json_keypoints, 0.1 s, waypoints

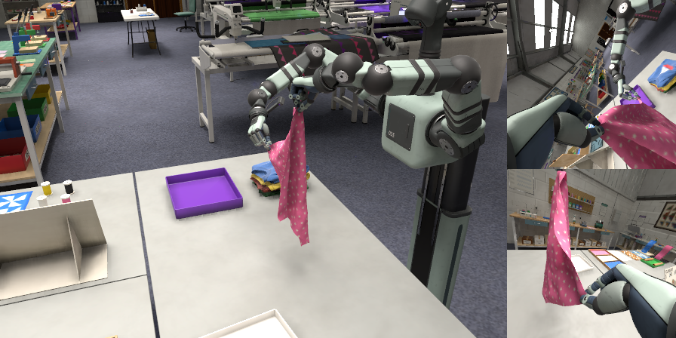R 562 -94 328, -30 53 -80, 77 63 13, 0, tips 13 35 104, 14 43 105, 5 38 52, -8 36 46. L 558 143 537, 23 -31 -92, -29 88 -37, 0, tips 14 -33 104, 15 -44 104, 6 -38 53, -8 -36 47. Base. Camera 989 1164 893, -26 -86 -44, -95 30 -3
{"right": {"points": [597.8, -157.3, 423.8, 554.7, -100.5, 326.8, 570.1, -88.0, 329.4], "thumb": [12.6, 35.3, 103.7], "index": [14.2, 42.6, 104.6], "middle": [5.3, 37.8, 52.4], "ring": [-8.2, 36.3, 46.4]}, "left": {"points": [530.3, 180.0, 648.2, 555.3, 152.2, 533.7, 561.1, 134.5, 541.0], "thumb": [14.3, -33.2, 103.6], "index": [15.1, -43.9, 104.0], "middle": [5.7, -37.8, 52.6], "ring": [-8.4, -36.2, 46.8]}, "base": [0.0, 0.0, 0.000]}

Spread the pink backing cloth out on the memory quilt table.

{"right": {"points": [598.7, -158.7, 427.1, 556.7, -102.9, 329.0, 572.2, -90.5, 331.4], "thumb": [13.9, 46.9, 99.2], "index": [15.7, 30.9, 99.4], "middle": [5.3, 37.8, 52.3], "ring": [-8.2, 36.4, 46.3]}, "left": {"points": [531.2, 180.7, 646.4, 557.0, 152.8, 532.1, 563.0, 135.2, 539.5], "thumb": [14.1, -45.2, 98.8], "index": [16.1, -34.4, 99.9], "ring": [-8.3, -35.5, 47.4]}, "base": [0.1, 0.2, 0.000]}
